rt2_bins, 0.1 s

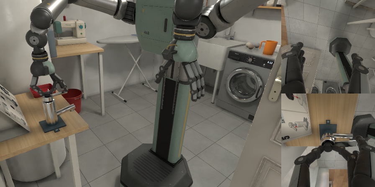R 620 -207 178, 0 0 -100, -100 6 0, 19, tips 0 -20 144, 23 79 144, 0 17 146, -23 79 145. L 422 332 331, 0 0 -100, 0 -100 0, 126, tips 0 76 145, 23 -74 147, 0 -74 147, -23 -74 147. Base. Camera 913 622 573, -67 -60 -44, -68 73 5

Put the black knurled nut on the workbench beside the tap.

0 128 128 128 128 128 168 247 128 128 128 128 128 128 128 128 128 128 128 128 128 128 128 128 128 128 0 128 128 128 128 128 128 128 128 128 128 128 128 128 128 128
